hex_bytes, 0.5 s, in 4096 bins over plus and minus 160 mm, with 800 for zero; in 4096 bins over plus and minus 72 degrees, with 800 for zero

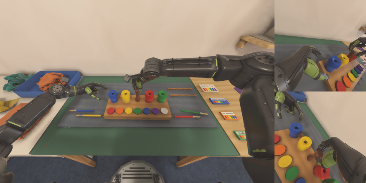R 3 384 399, 1 100 0, -43 1 90, 24, tips 14 26 124, 26 65 125, 6 66 125, -10 42 57, -22 41 52. L -228 430 414, 85 49 -16, -18 -1 -98, 79, tips 15 1 125, 24 -93 126, 6 -93 126, -10 -40 66, -21 -39 60. Base. Head 0 45. Camera 530, 0 71 71, 100 0 0

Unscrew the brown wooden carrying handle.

7FE8027F97FC7FB36CE848008008008008008008008008008028127F27F88167EB8008008008008008002DA800800800800800800800800800800800800800800800800800800800800
